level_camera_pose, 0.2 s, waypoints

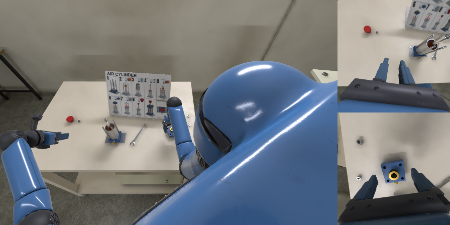R 25 817 518, -1 100 0, -93 -1 -37, 92. L -521 669 380, 9 82 56, 99 0 -16, 30. Base. Head -48 52. Camera 877, 0 79 62, 100 0 0
R506704380499600500407499463092 L370667345509582556599500484030 B500500500 E500500

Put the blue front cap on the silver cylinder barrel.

R506711380
